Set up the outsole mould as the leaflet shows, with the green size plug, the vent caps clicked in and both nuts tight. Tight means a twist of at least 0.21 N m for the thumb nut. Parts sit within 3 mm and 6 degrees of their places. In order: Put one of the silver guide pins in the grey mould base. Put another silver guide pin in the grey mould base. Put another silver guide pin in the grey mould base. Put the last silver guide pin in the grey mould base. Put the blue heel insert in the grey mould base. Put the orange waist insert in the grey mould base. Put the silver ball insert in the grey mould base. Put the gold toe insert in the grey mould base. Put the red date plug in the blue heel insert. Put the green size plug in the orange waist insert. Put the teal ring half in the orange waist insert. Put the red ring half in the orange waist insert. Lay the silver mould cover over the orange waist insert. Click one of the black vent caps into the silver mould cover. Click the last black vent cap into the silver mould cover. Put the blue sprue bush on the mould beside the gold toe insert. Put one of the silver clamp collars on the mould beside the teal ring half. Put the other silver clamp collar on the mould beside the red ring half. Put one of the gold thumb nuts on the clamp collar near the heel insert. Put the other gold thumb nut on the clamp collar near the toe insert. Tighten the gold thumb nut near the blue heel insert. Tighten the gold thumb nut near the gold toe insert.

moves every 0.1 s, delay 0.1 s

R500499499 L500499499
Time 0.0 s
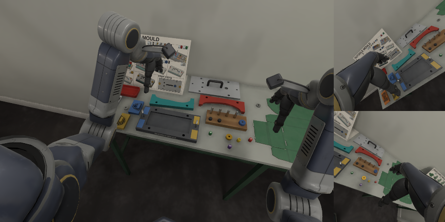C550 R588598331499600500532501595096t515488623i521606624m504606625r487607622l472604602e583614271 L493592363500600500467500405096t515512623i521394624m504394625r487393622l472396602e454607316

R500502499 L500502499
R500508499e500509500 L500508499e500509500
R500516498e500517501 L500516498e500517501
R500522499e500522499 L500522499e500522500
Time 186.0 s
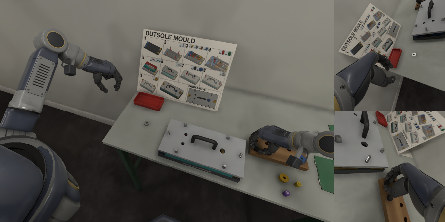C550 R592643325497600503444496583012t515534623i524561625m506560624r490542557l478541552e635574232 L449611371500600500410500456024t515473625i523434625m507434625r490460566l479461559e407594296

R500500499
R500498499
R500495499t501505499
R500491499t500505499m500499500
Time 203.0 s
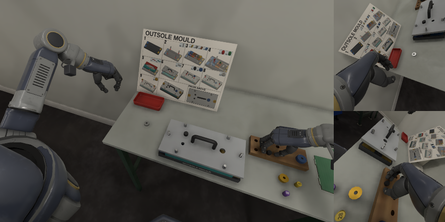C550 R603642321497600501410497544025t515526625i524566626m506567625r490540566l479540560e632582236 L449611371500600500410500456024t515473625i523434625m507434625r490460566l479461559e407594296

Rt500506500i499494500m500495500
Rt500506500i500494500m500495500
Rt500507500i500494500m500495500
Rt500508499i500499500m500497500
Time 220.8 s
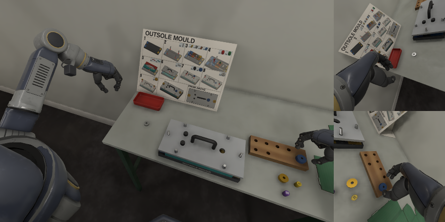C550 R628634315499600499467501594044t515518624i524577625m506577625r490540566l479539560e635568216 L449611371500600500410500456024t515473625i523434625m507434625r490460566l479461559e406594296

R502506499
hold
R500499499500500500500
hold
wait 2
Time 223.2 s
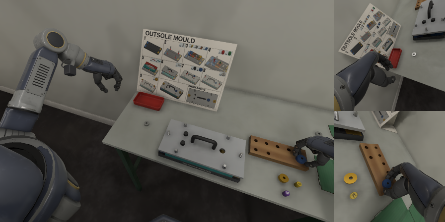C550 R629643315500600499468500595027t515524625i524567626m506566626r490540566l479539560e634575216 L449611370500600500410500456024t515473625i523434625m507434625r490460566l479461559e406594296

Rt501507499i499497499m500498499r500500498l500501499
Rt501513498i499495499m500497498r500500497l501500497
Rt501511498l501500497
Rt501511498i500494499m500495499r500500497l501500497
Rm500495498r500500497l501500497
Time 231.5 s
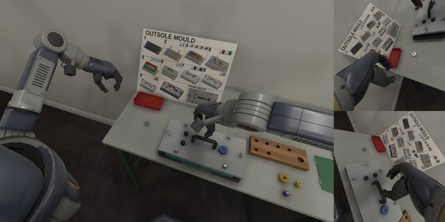C550 R533615330500600499467501595042t515518624i524575625m507576626r490541566l479539559e616554277 L449610370500600499410500456024t515473625i523434625m507434625r490460566l479461559e407593296

R454508524e456510534
R454512524e456510529
R455516524e454512525 Le500501500
R456519523e454514520
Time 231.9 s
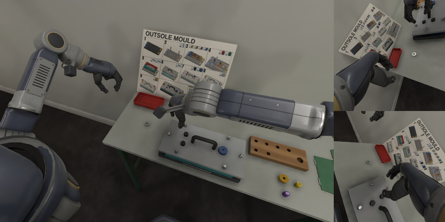C550 R512620341500600499468501595042t515518624i524575625m507576626r490541566l479539559e596558292 L449611370500600500410500456024t515473625i523434625m507434625r490460566l479461559e407594296

R458522522e453515516
R459526522
R464530520
R471534515
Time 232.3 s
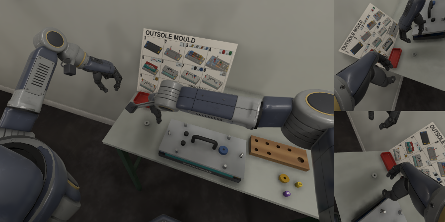C550 R493629351500600498468501595042t515518624i524575625m507576626r490541566l479539559e575564299 L449610370500600500410500456024t515473625i523434625m507434625r490460566l479461559e407593296

R481532510e471518500
R491526505e484513498
R499516502e492508499
R502507500e496504500
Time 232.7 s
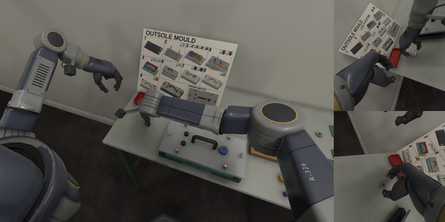C550 R483642356500600499467501595042t515518624i524575625m507576626r490541566l479539559e562572299 L450611370500600500410500456024t515473625i523434625m507434625r490460566l479461559e407593296

R501501499e498502500
hold
hold
hold
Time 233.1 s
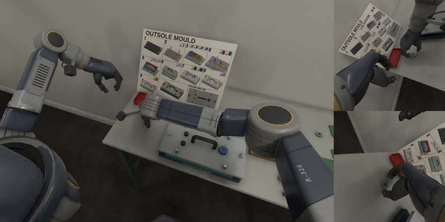C550 R483645356500600499468501595042t515518624i524575625m507576626r490541566l479539559e561573299 L450611370500600500410500456024t515473625i523434625m507434625r490460566l479461559e407594296

hold
hold
R502498498
hold
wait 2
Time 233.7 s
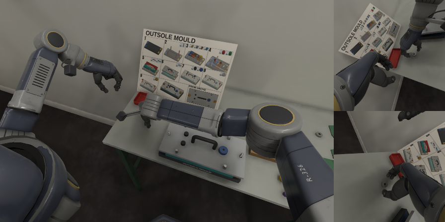C550 R483644356500600499468500595042t515518624i524575625m507576626r490541566l479539559e562573299 L450611370500600500410500456024t515473625i523434625m507434625r490460566l479461559e407594296

Rt500499500i500502500m500499499
Rt500493501i499509501m499490495
Rt500482501i496520501m498477480
R501499499t500475499i494524499m499471462
Rt500477498i494520497m501480457
Ri495511497m501491474
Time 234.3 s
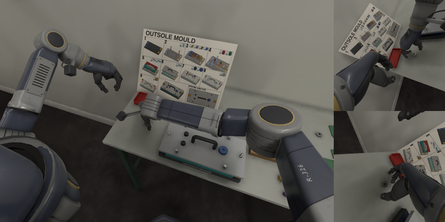C550 R483644356500600499468501595056t515502625i520595627m505552604r490541566l479539559e562573299 L450611370500600500410500456024t515473625i523434625m507434625r490460566l479461559e407594296

Rm501499489
Rm500500496
hold
Rm500500498
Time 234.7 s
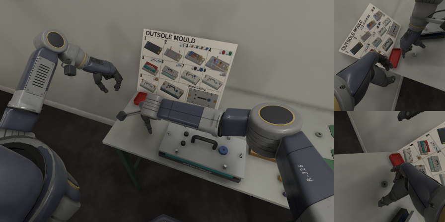C550 R483644356500600499468501595072t515488623i515606624m506544576r490541566l479539559e562573299 L450611370500600500410500456024t515473625i523434625m507434625r490460566l479461559e407594296

hold
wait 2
R501501499t500509502i500491502
R501504499i500490503
R501505498t500506501i500493501
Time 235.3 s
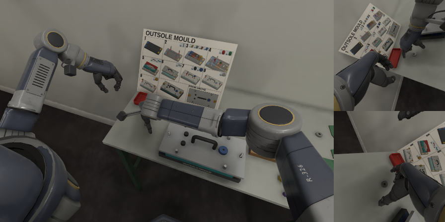C550 R483645356500600499468501595065t515492624i515601625m506544574r490541566l479539559e562573299 L450611370500600500410500456024t515473625i523434625m507434625r490460566l479461559e407594296

R501504498t500509500i500490498
R501504498t500510496i500490494
R501505498t500510493i500489488
R500506498t500510486i501489484
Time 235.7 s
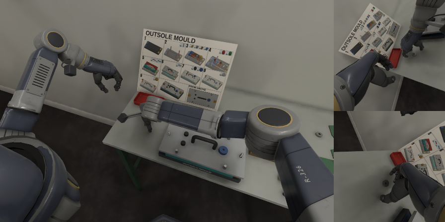C550 R484647356500600499468501595045t515505623i515587622m506544574r490541566l479539559e562574298 L450611370500600500410500456024t515473625i523434625m507434625r490460566l479461559e407594296

R500508499t501510485i501490488
R501510499t501512489i501491494
R501511498t500506495i500497499
R501507498i500497500
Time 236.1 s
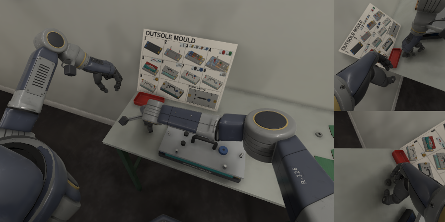C550 R484651356500600499468501595026t516518607i516574608m506544574r490541566l479539559e561577298 L450611370500600500410500456024t515473625i523434625m507434625r490460566l479461559e407594296

hold
Rt501504499i501495499m500500498r500500499l500500499
Rt501509498i501491497m500500497r500500497l500500497
Rt501511497i502490496m500500497
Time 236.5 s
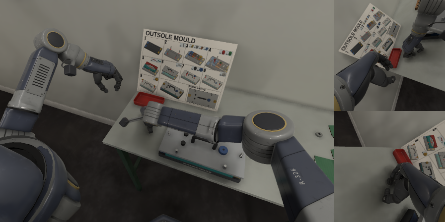C550 R484652356500600499468500595021t516521606i517570607m506544573r490541565l479539559e561578297 L450611370500600500410500456024t515473625i523434625m507434625r490460566l479461559e407594296

Rt501509498i501492498m500500497r500500497l501500497
Rt501507499i501494499m500500497r500500497l501501498
Rt501506499i501494499m500500497l501501498
Rt501508498i501493498m500500497r500500497l500500498
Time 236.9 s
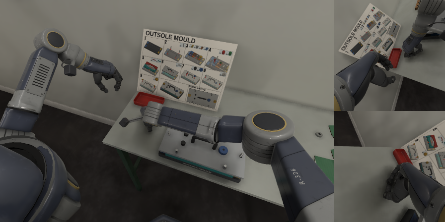C550 R484652356500600499468500595009t517529605i518563605m506544569r490541561l479540555e561578297 L450611370500600500410500456024t515473625i523434625m507434625r490460566l479461559e407594296

Rt501509497i501491497m500500497l500500498
Rt501509497i502490497m500500497r500500497l500500498
Rm500500497l500501498
R500500499t501509496r500501498
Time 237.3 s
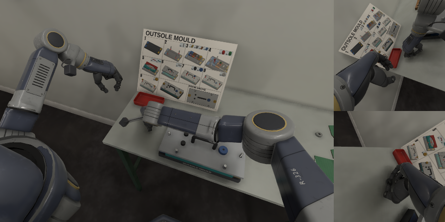C550 R484652356500600499468500595008t518530606i518563607m506544565r490540558l479540553e561578298 L450611370500600500410500456024t515473625i523434625m507434625r490460566l479461559e407594296

R500498498m500501498
R500495498
R501491499i501489495r499501499l500501499
R502485498
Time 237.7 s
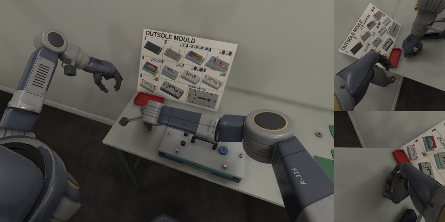C550 R484651356500600499467501595008t518530606i519563607m506545563r491541557l479541551e561577297 L450611370500600499410500456024t515473625i523434625m507434625r490460566l479461559e407594296

R505479495e507488503
R514471488e520482503
R523465480e534479500
R531467473e542481496
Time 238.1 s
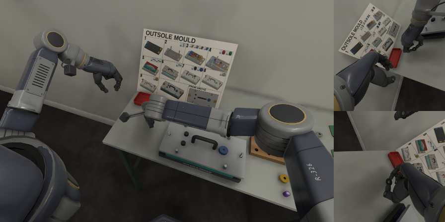C550 R488640353500600500468500595008t518530606i518563608m506545563r490542556l478542551e567572299 L450611370501600499410500456024t515473625i523434625m507434625r490460566l479461559e407593295

R536473469e544485492
R536482468e542488489
R533488471e536491488
R524497478e525498490
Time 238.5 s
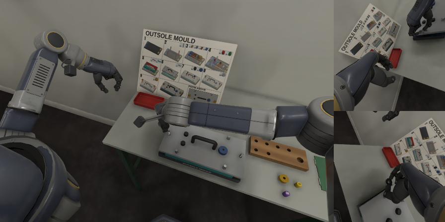C550 R502631340499600500468500595008t518530606i518563608m506545563r490542556l478542551e585565296 L449611370500600500410500456024t515473625i523434625m507434625r490460566l479461559e407594296

R515504485e516501493
R507504492
hold
R501499498
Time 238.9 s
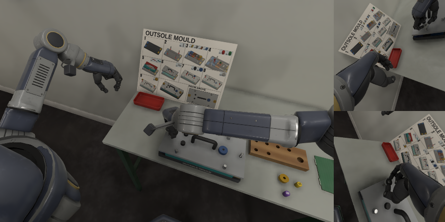C550 R508631335500600500468500595008t518530607i518563608m506545563r490542556l478542551e593564293 L449611370500600500410500456024t515473625i523434625m507434625r490460566l479461559e407594296

hold
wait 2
R501502499
R502504499
R502504499
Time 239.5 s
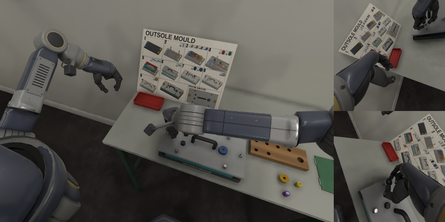C550 R508631335500600499468500595008t518530607i518563608m506545563r490542556l478542551e593564293 L449611370500600500410500456024t515473625i523434625m507434625r490460566l479461559e407594296

R502503499
R502502498500501500500
R503501498t499509496i502489493r500501499
R502500499
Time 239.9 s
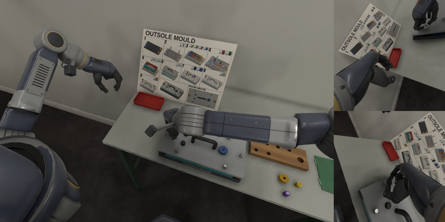C550 R509633335500600499468500595008t518530606i518563608m506545563r490542556l478542551e594566292 L449611370500600500410500456024t515473625i523434625m507434625r490460566l479461559e407594296

R500500500
R499500500
R499500498
R499500497
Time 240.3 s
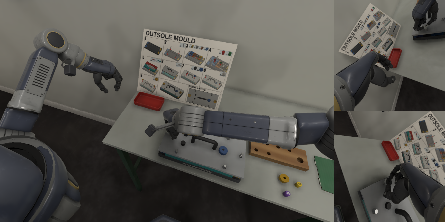C550 R509633336500600499468501595008t517530607i519563607m506545563r490543556l478542551e593566293 L449611370500600500410500456024t515473625i523434625m507434625r490460566l479461559e407594296

R500500497
R502499498
R503499498
R502500498
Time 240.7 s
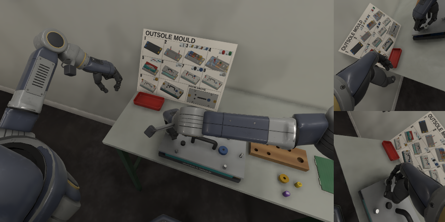C550 R509633335500600499468501595008t517530607i519563607m506545563r490543556l478542551e593566292 L449611370500600499410500456024t515473625i523434625m507434625r490460566l479461559e407594295

R501502499
hold
hold
hold
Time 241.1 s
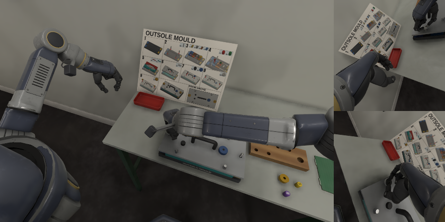C550 R509634335500600499468501595008t517530607i519563607m506545563r490543556l478542551e593566292 L449611370500600500410500456024t515473625i523434625m507434625r490460566l479461559e407594296

R501504499
R500508499
R500509498
R500507498
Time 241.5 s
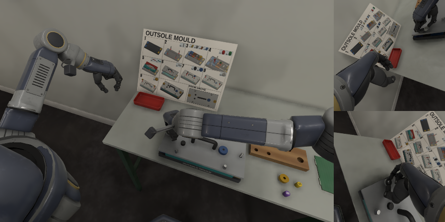C550 R509636335500600499468501595008t517530607i519563607m506545563r490543556l478542551e593568292 L449611370500600500410500456024t515473625i523434625m507434625r490460566l479461559e407594296

R501504498
R501502498
R501501499
R500501499e499498501
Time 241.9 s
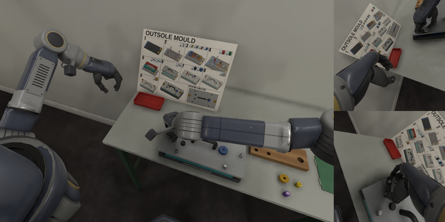C550 R509638335500600499468501595008t517530607i519563607m506545563r490543556l478542551e593569292 L449611370500600500410500456024t515473625i523434625m507434625r490460566l479461559e407594296

hold
R499501499
R500501498
hold
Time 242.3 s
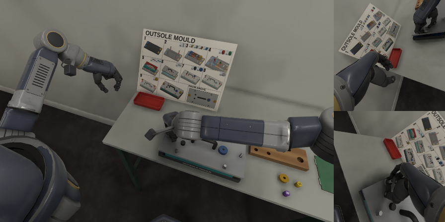C550 R508638336500600499468501595008t516530607i519563607m506545563r490543556l478542551e592568293 L449611370500600500410500456024t515473625i523434625m507434625r490460566l479461559e407594296

R501502498
R501502499t502506497i501492496
Rt500502499i500497499
Rt500499500i500501500
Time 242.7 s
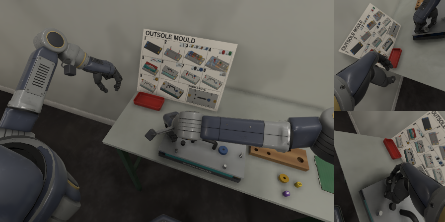C550 R509638336500600499468501595008t517530606i519563607m506545563r490543556l478542551e593569293 L449611370500600500410500456024t515473625i523434625m507434625r490460566l479461559e407594296

Rt499497500i500502500
Rt499495502i500503500
Rt499495502i500504500
Rt500495500i499505500m500499505r500498504l500499504
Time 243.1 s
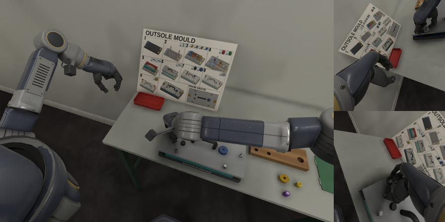C550 R509639335500600499468501595013t516527607i519566607m506545563r490543556l478542551e593569292 L449611370500600499410500456024t515473625i523434625m507434625r490460566l479461559e407593296

Rt501497499m500498507r500499504l500499503
Ri499502501m500498507r500498507l501498506
Rm500500506l500500503
Ri499501500m500501504r500500504l500500503
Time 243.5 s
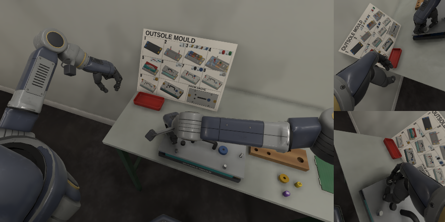C550 R509638335500600499468501595018t517523606i518570608m506542570r490541562l479540555e593569293 L449611370500600500410500456024t515473625i523434625m507434625r490460566l479461559e407593296

Rm500501503r500500502l500500502
Rr500500502
Rr500500502
Rl500500501
R501497499r500500501
R502489498
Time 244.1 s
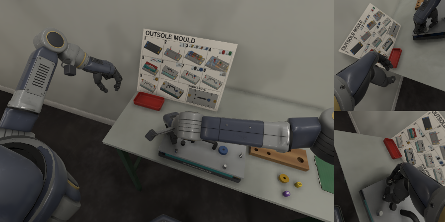C550 R509638335500600499468501595019t517523606i517571607m506544574r490541566l478540558e593569293 L449611370500600500410500456024t515473625i523434625m507434625r490460566l479461559e407594296

R505479498l501499501
R518472499500501500500e517482493
R533472500500503500500e528479486
R544477500500504500500e533482480
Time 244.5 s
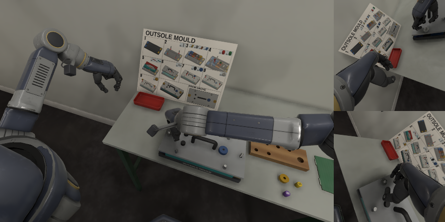C550 R512631335500600499469501595019t517523606i517571607m506544574r490540566l479539560e597564291 L449611370501600499410500456024t515473625i523434625m507434625r490460566l479461559e407594296

R550484500500505500500e535489475
R552489500500505500500e536493471
R553493500500505500500e532492469
R553495501500505500500e529492468
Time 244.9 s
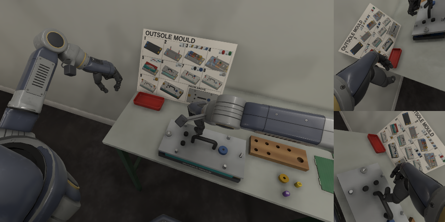C550 R533623336499600500476500597019t517523606i517571607m506544574r490540566l479539560e612559280 L449611370500600500410500456024t515473625i523434625m507434625r490460566l479461559e407594296

R554497501499505500500e525495468
R554499501499505500500e523498467
R554499502500505500500e520497468
R553501501500505500500e517498469
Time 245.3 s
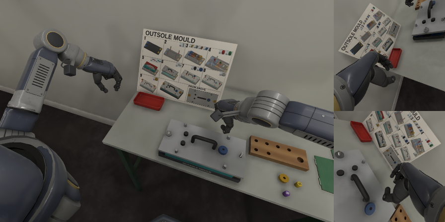C550 R556622338499600499483501599019t517523606i517571607m506544574r490540566l479539560e624556266 L449611370500600500410500456024t515473625i523434625m507434625r490460566l479461559e407594296

R553503500500505500500e513499472
R553504500500505500500e512501472
R553503501501505500500e509500475
R553504501500505500500
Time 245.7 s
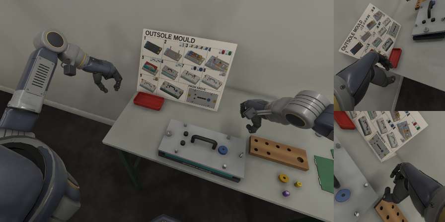C550 R580623339499600499491501600019t517523606i517571607m506544574r490540566l479539560e631555253 L449611370500600500410500456024t515473625i523434625m507434625r490460566l479461559e407594296

R553504501500505500500
R553505501500505500500e505507483
R552507500500505499500e504507488
R552508501500505499500e502509491
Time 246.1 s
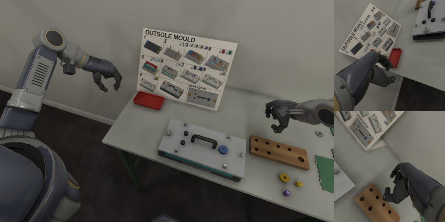C550 R603625341499600499498501600019t517523606i517571607m506544574r490540566l479539560e634557243 L449610370500600500410500456024t515473625i523434625m507434625r490460566l479461559e406593296

R552509501500505500500e501512494
R553508502501505500500e500513497
R553509501501505500500e500514499
R552511501500505499500e498517504
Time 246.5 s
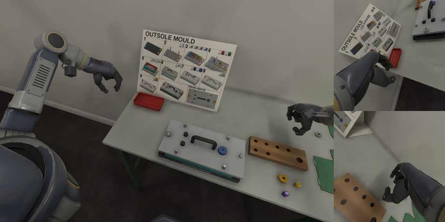C550 R626630342499600499506501600019t517523606i517571607m506544574r490540566l479539560e635563240 L449612370500600500410500456024t515473625i523434625m507434625r490460566l479461559e407594295

R551512502500505499500e497516509
R550515501500505500500
R549518500500505500500
R544519501501505499500
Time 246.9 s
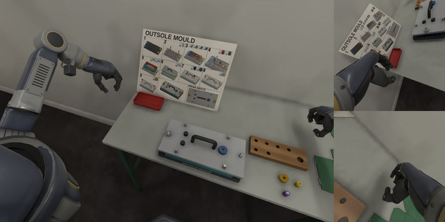C550 R649635344498600499514501599019t517523606i517571607m506544574r490540566l479539560e633569243 L449611370500600500410500456024t515473625i523434625m507434625r490460566l479461559e406594296

R538520500501504499500
R526519500500502499500
R513516500500501499500
R505508500
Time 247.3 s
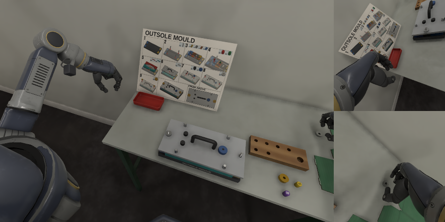C550 R665644344498600499519501598019t517523606i517571607m506544574r490540566l479539560e629577251 L449610370500600500410500456024t515473625i523434625m507434625r490460566l479461559e406593296

hold
hold
hold
hold
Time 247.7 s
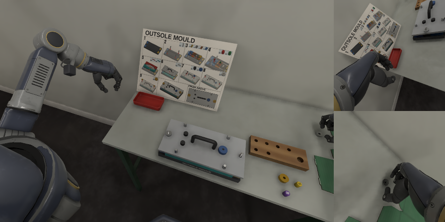C550 R667646345499600500519501598019t517523606i517571607m506544574r490540566l479539560e628579252 L449610370500600500410500456024t515473625i523434625m507434625r490460566l479461559e406594296

hold
hold
R498499499
hold
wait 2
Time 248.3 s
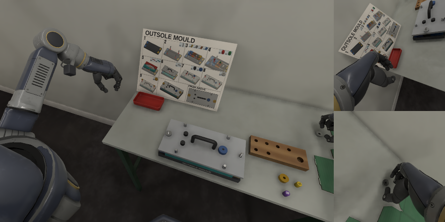C550 R667646345499600500519500598019t517523606i517571607m506544574r490540566l479539560e628578252 L449610370500600500410500456024t515473625i523434625m507434625r490460566l479461559e406594296

R499507501
R498514502
R498515502
R499512500500501500500
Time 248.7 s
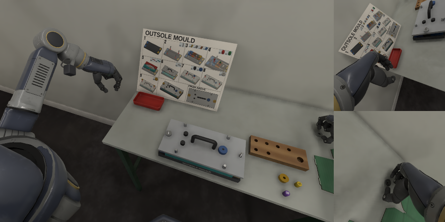C550 R666650346499600500519501598019t517523606i517571607m506544574r490540566l479539560e627580254 L449610370500600500410500456024t515473625i523434625m507434625r490460566l479461559e406593296

R499506499
hold
Rt500504500i500497501
Rt500505500i500496501
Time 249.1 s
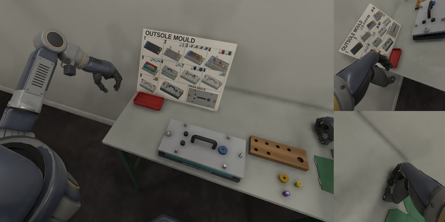C550 R666652346499600500520501598019t517523606i517571607m506544574r490540566l479539560e626582255 L449610370500600500410500456024t515473625i523434625m507434625r490460566l479461559e406593296

Ri500496501
Rt501503500i501495500
Ri501495500
Ri501495500
